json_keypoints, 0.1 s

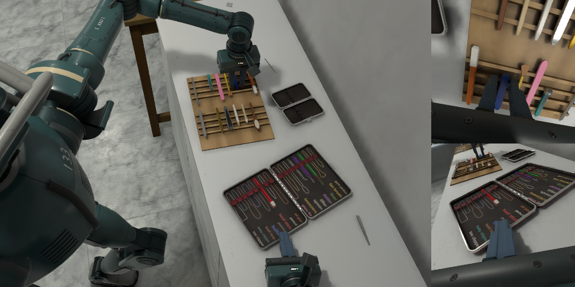R 536 100 818, -19 90 -39, 98 21 1, 0. L 364 551 816, 0 0 -100, -93 -36 0, 19. Base. Camera 422 -244 1747, -8 52 -85, 99 16 1
{"right": {"points": [558.7, -8.5, 864.8, 526.3, 97.4, 817.6, 545.9, 101.6, 817.8]}, "left": {"points": [364.3, 550.9, 935.7, 346.3, 543.5, 815.7, 382.7, 557.6, 815.7]}, "base": [0.0, 0.0, 0.000]}

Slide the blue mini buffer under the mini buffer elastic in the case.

{"right": {"points": [558.2, -8.2, 860.6, 525.5, 97.0, 812.0, 545.3, 101.2, 812.1]}, "left": {"points": [364.9, 551.8, 935.6, 355.7, 547.8, 815.6, 374.4, 555.0, 815.6]}, "base": [-0.1, 0.0, 0.000]}
